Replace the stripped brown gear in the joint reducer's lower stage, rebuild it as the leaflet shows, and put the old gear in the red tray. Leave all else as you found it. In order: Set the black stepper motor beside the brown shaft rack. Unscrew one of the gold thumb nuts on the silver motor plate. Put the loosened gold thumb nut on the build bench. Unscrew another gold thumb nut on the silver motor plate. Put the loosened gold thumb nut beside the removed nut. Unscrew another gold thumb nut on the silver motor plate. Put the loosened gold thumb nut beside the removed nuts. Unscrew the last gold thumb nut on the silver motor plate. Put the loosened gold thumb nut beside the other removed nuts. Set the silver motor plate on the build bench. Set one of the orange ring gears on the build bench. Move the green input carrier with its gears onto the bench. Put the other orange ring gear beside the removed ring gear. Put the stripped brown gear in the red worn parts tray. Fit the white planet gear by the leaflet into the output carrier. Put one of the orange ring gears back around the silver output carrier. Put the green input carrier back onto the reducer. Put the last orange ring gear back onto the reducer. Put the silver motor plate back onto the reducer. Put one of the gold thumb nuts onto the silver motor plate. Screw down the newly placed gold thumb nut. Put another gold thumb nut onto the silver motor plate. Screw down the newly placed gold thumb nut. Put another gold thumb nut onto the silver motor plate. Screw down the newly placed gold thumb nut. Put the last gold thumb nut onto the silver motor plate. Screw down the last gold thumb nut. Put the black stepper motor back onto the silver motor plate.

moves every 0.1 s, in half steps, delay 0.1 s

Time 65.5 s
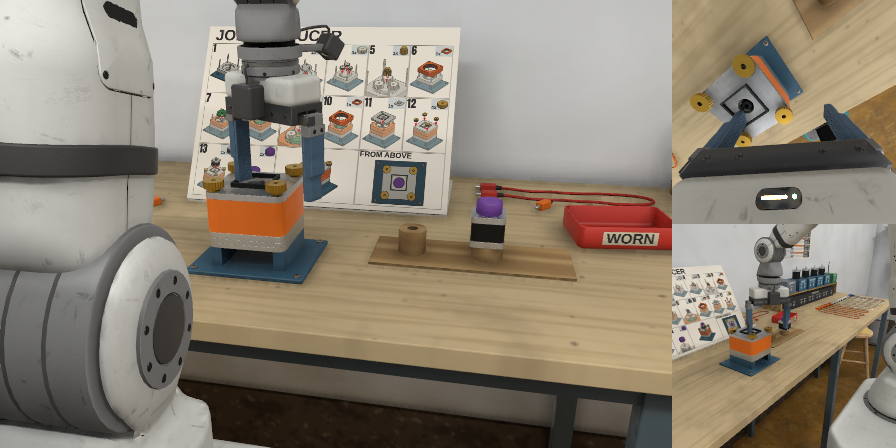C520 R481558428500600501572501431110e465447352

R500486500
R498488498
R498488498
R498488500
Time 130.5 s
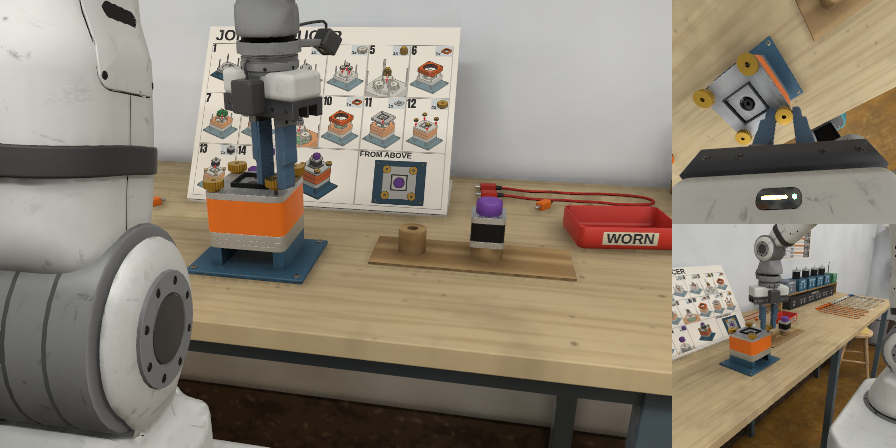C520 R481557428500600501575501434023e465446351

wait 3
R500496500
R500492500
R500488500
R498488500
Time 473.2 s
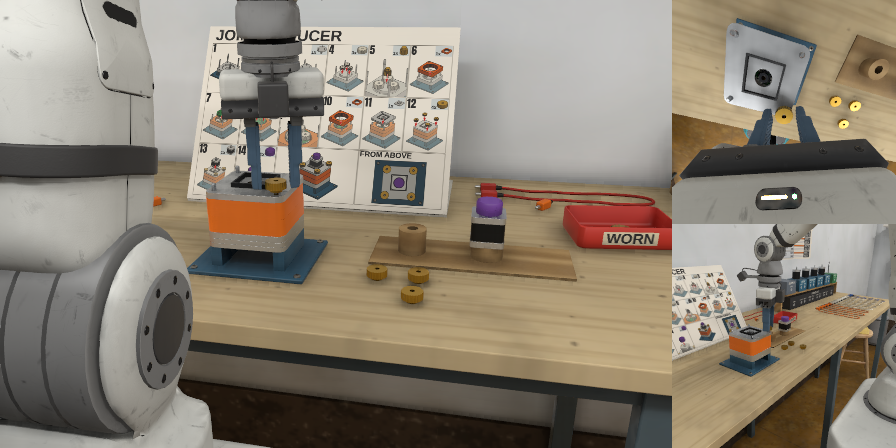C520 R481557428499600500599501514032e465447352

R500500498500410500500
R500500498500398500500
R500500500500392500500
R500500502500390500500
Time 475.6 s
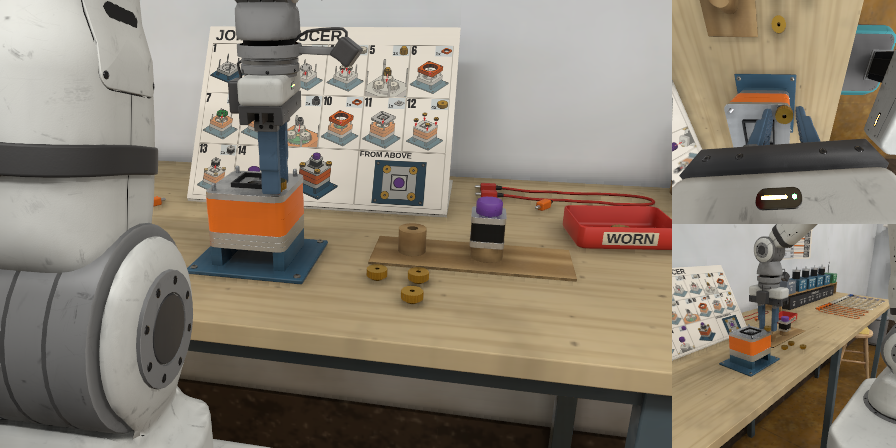C520 R480557428500600501496501400032e465447352

R500500500500390500500
R502500500502392500500
R502500500502400500500
R500500500500416500500
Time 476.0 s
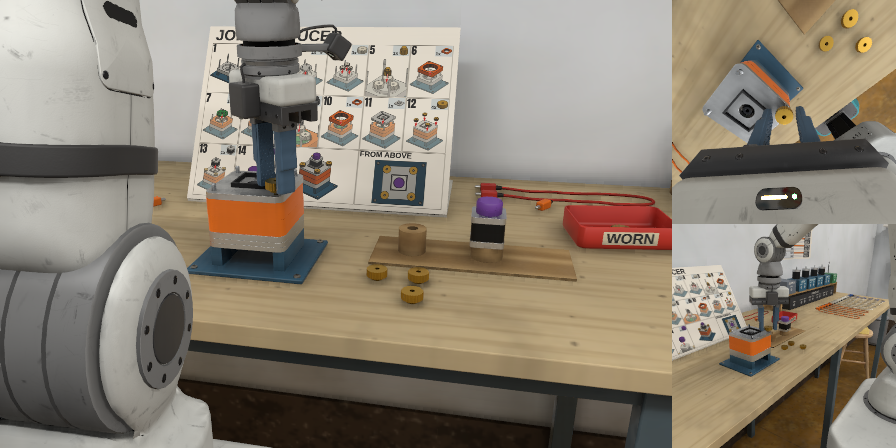C520 R481558428500600501567501425032e465447352

R500500502500450500500
R500500502500480500500
hold
hold
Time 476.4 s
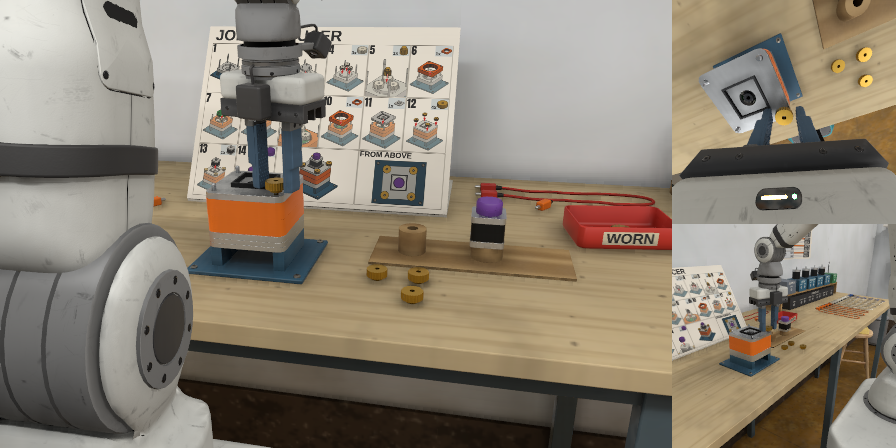C520 R481558428499600501586501449032e465447352

R500500500500500500495
hold
hold
R500498500500502500495
hold
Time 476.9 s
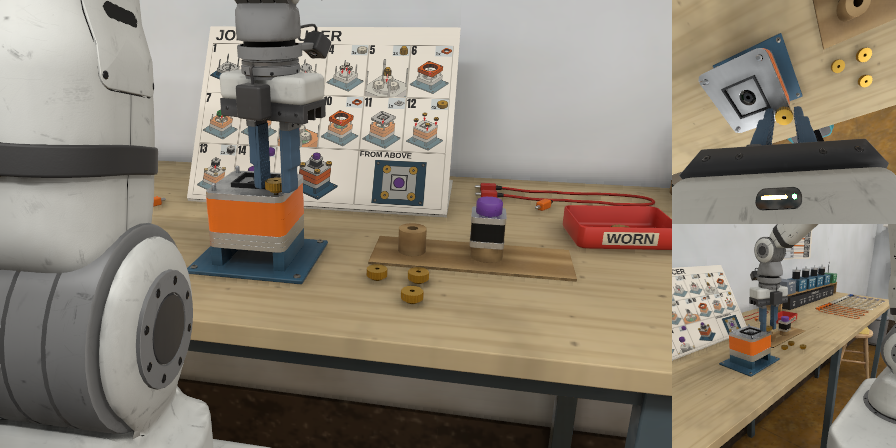C520 R481558428499600501586501449025e465447352

R500498500500500500495
hold
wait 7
R500496500500532500500
R500496500500566500500
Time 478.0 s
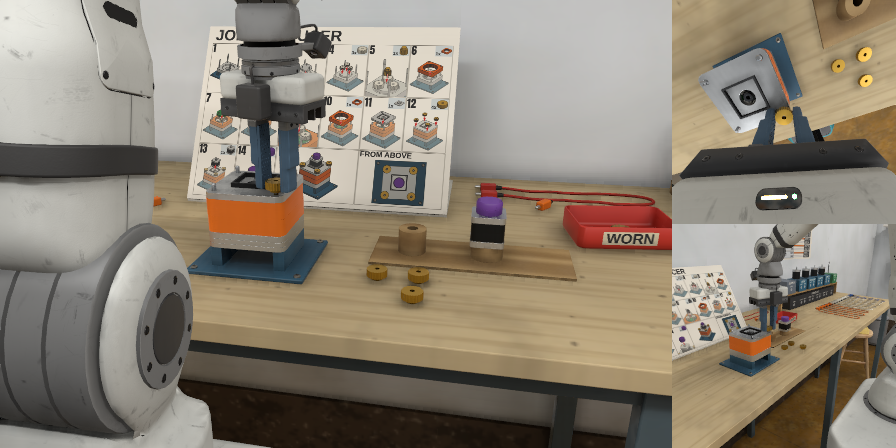C520 R481558428499600501585501448024e465447352

R500496500500592500500
R500496500500604500500
R498496500500610500500
R498496500500610500500
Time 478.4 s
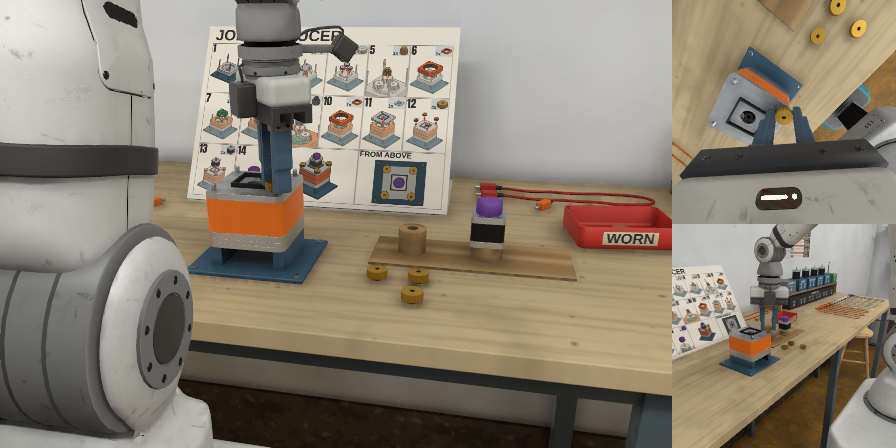C520 R481558428500600501535501406024e465447352

R500496500500610500500
R500496500500610500500
R498496502500610500500
R498498502500610500500
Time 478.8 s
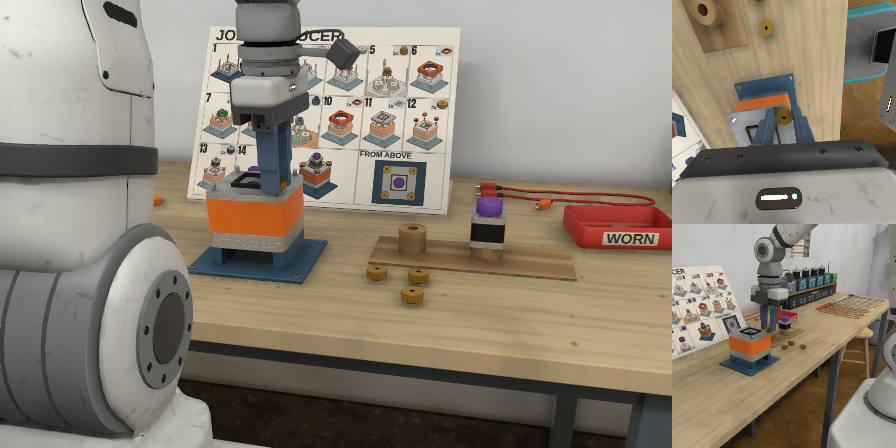C520 R480558428501600501460501409024e465447352

R498498502500610500500
R498498502500610500500
R498498502500610500500
R498496502502610500500
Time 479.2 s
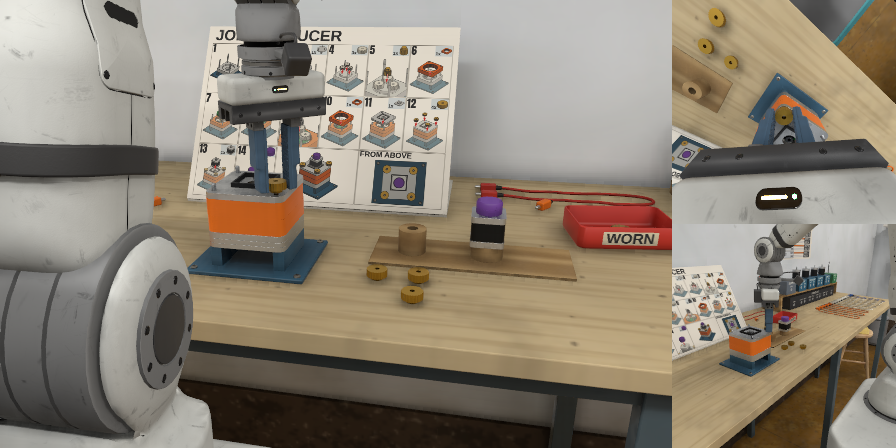C520 R480558428501600500407501463024e465447352

R500496502502610500500
R500496502500610500500
R500496502500610500500
R500496502500610500500
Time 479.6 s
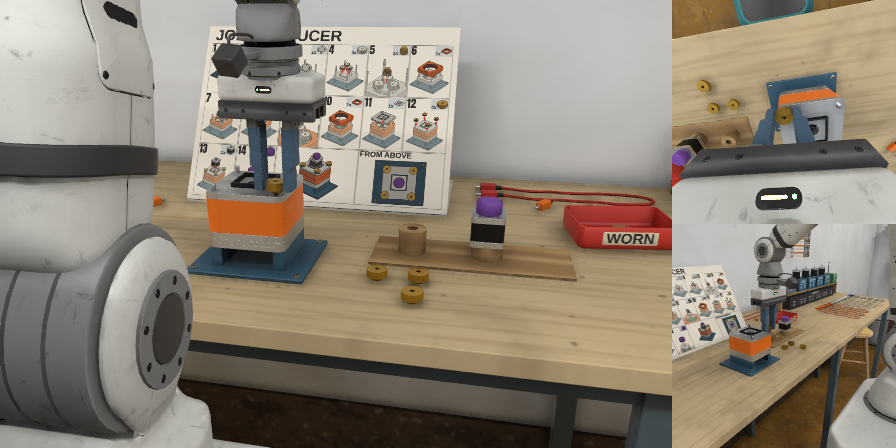C520 R480558428501600499408501539024e465447352

R500496502502610500500
R502496502502610500500
R502496502500610498500
R502496502500610500500
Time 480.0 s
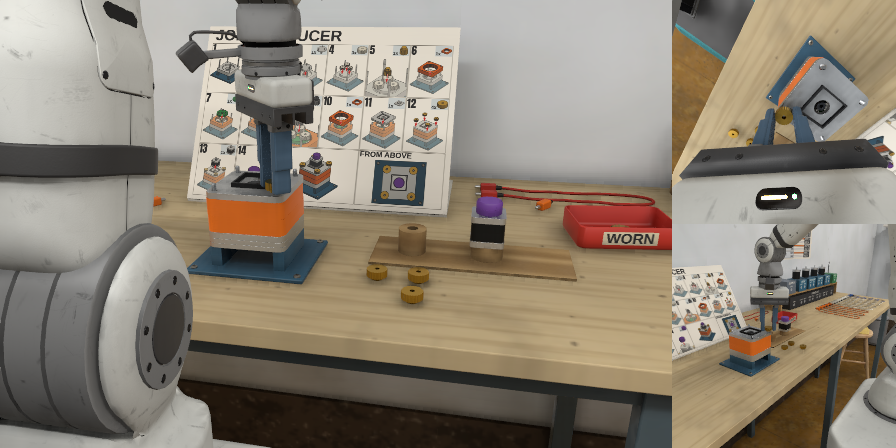C520 R480558429500600499461501592024e465447352

R502498502500610500500
R502498500500612498500
R502498500500610498500
R500498500500610498500
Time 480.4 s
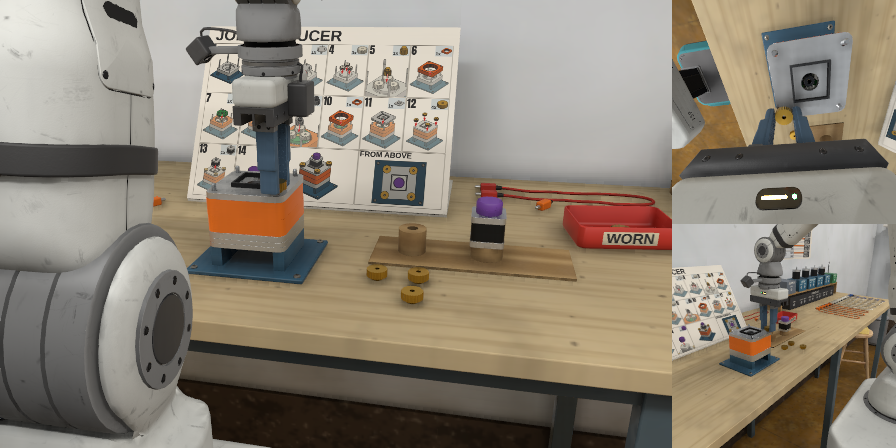C520 R481558429499600499538502593024e465447352

R500498500502610500500
R500498500502608500500
R500496500500600500500
R500496500500584500500
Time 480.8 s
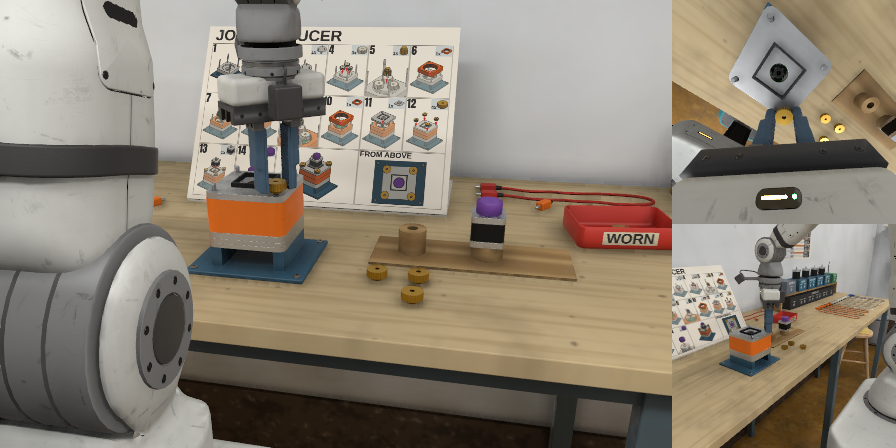C520 R481558428498600500591501541024e465447352

R500496500500552500500
hold
hold
hold
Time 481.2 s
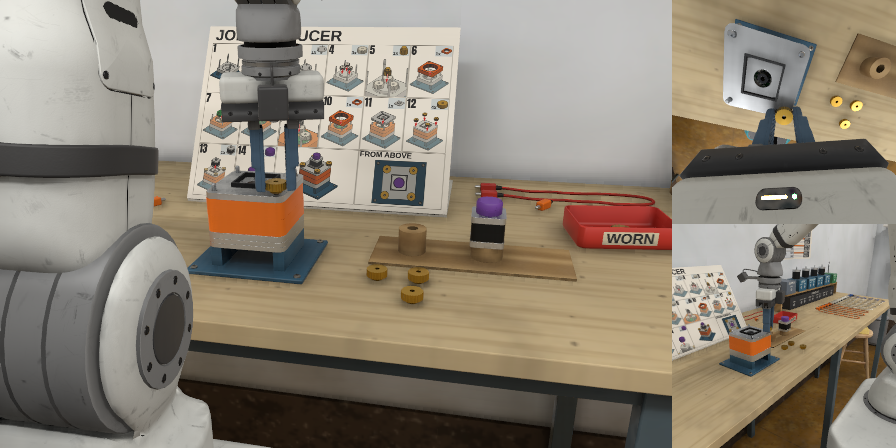C520 R481558428499600500599501511024e465447352

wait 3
R500494500
hold
hold
R500494500500500500515
R500494500500500500508
hold
hold
R500502498500484500500
R500502498500452500500
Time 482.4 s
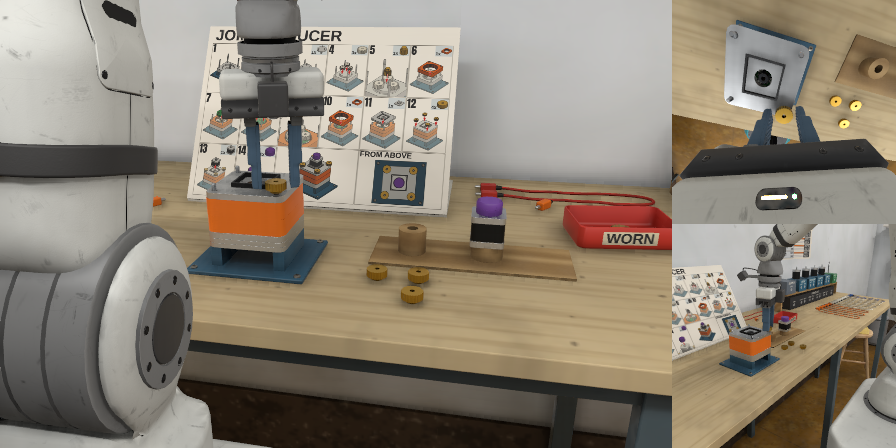C520 R481557428499600500599501511032e465446352

R500500498500422500500
R498500500500402500500
R498500502500394500500
R500500502500390500500
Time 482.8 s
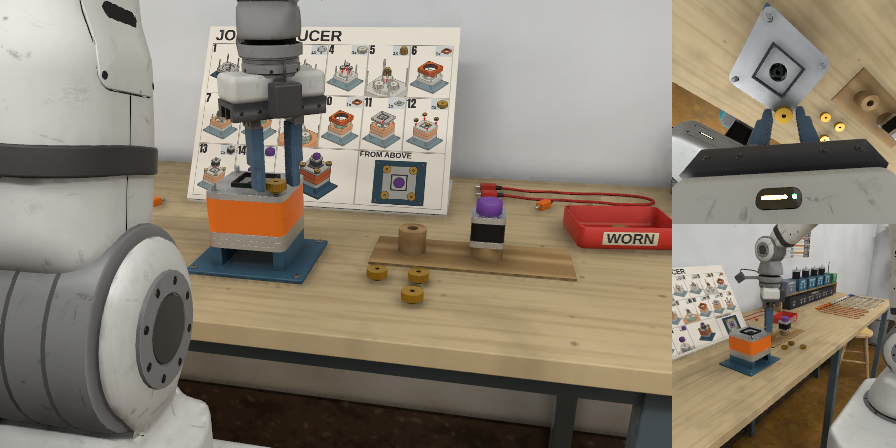C520 R481557428499600500583501556032e465447352

R500500500500390500500
R500500500500390500500
R500500500500390500500
R500500500500390500500
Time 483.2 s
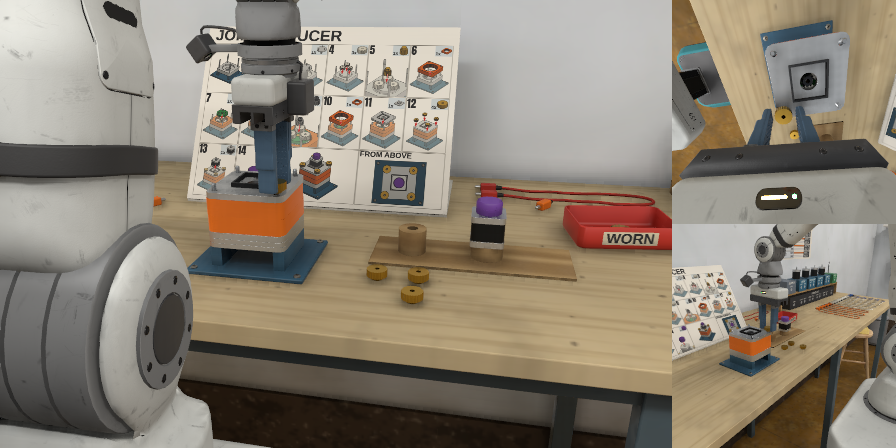C520 R481557429499600499520501598032e465447352

R500500498500390500500
R500498498500390500500
R502498500500390500500
R502498500500390500500
